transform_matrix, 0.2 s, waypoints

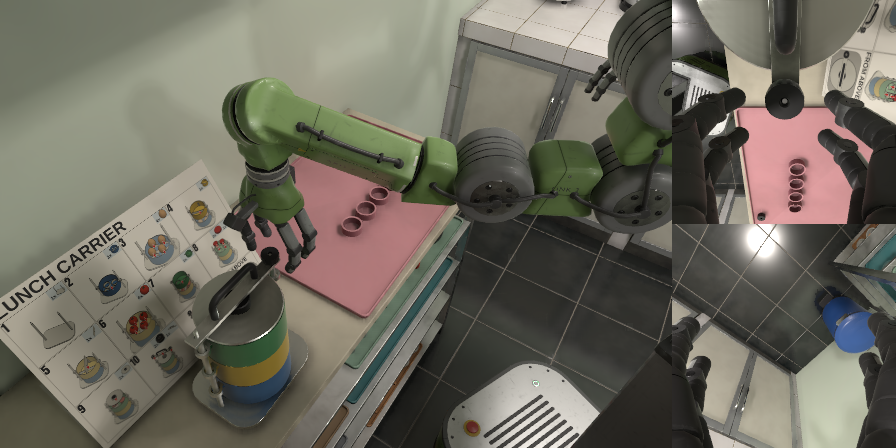R 409 -397 201, 0 0 -100, 42 91 0, 126, tips 18 -74 147, 18 74 147, -18 74 147, -18 -74 147. L 362 553 245, 0 0 -100, 92 39 0, 62, tips 19 39 150, 18 -39 150, -18 -39 150, -18 39 150. Base. Camera -148 760 859, 59 -37 -72, -53 -85 0
right matrix: -0.906 0.424 0.000 0.409 0.424 0.906 0.002 -0.397 0.001 0.002 -1.000 0.201; gripper: 0.126; thumb: 0.018 -0.074 0.147; index: 0.018 0.074 0.147; middle: -0.018 0.074 0.147; ring: -0.018 -0.074 0.147
left matrix: -0.393 0.919 0.000 0.362 0.919 0.393 -0.003 0.553 -0.003 -0.002 -1.000 0.245; gripper: 0.062; thumb: 0.019 0.039 0.150; index: 0.018 -0.039 0.150; middle: -0.018 -0.039 0.150; ring: -0.018 0.039 0.150
base: 0.000 0.000 0.000

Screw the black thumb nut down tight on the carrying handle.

left matrix: -0.393 0.919 0.000 0.362 0.919 0.393 -0.003 0.553 -0.002 -0.001 -1.000 0.245; gripper: 0.126; thumb: 0.019 0.073 0.147; index: 0.018 -0.074 0.147; middle: -0.018 -0.073 0.147; ring: -0.018 0.073 0.147
